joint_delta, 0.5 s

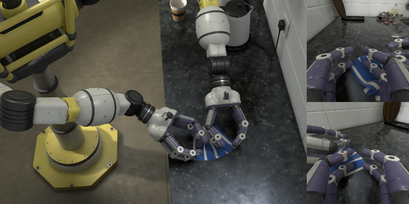R joints 101 -12 -123 81 -154 52 23, 858 316 904, 83 39 -41, 43 -91 0, 33, tips 30 -29 235, 29 30 235, -29 30 234, -29 -30 235. L joints 96 64 -116 97 99 -4 81, 921 430 904, 76 -49 -42, -54 -84 0, 33, tips 29 29 234, 29 -30 234, -29 -32 235, -29 31 235. Torso joints 588. Camera 1476 -252 2420, -50 30 -81, 60 80 -7

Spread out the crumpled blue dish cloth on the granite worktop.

R493494497488498496499482t500510500i500491500m500491500r500509500 L577474385506467551571484t500490500i500507500m500510500r500491500 T504
